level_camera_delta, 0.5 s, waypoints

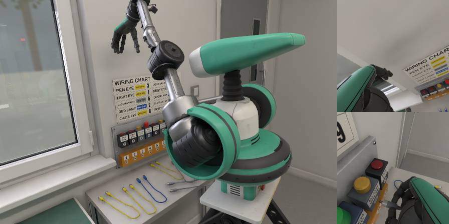R 92 470 1319, -43 86 25, 73 18 66, 2, tips 17 34 106, 18 57 108, 7 45 62, -11 43 56, -22 42 51. L -178 -24 983, -2 100 2, 79 3 -61, 96, tips 15 12 123, 21 -106 124, 4 -106 125, -13 -107 122, -28 -104 102. Base. Camera 666, -1 27 96, 100 5 0

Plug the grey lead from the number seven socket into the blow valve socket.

R496501505499502499499t502515491i504483489m500500500r500500500l500500500 L500500500 B500500500
